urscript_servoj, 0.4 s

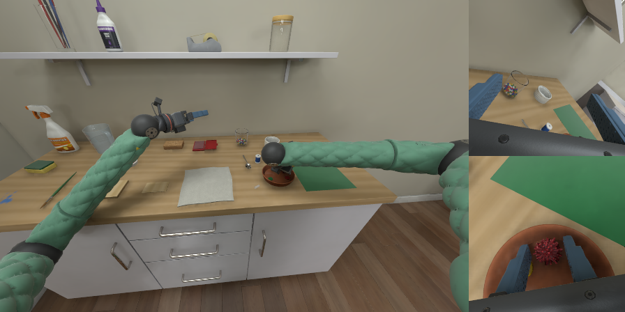R joints 89 53 -98 126 -133 104 118, 709 -293 941, 46 -49 -74, -73 -68 0, 43. L joints 46 38 -31 119 -122 42 35, 808 92 1177, 66 -75 -7, -65 -62 44, 110. Torso joints 631. Camera 151 -9 1409, 83 -7 -56, -9 -100 0
servoj([1.5497, 0.9277, -1.7176, 2.1939, -2.3294, 1.8102, 2.0562]) # right
rq_move(156) # right
servoj([0.8102, 0.6717, -0.5451, 2.0852, -2.1359, 0.7353, 0.6162]) # left
rq_move(0) # left
set_torso([0.631])

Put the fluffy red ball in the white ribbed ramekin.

servoj([1.5476, 0.9285, -1.7179, 2.1927, -2.3309, 1.8078, 2.0553]) # right
rq_move(163) # right
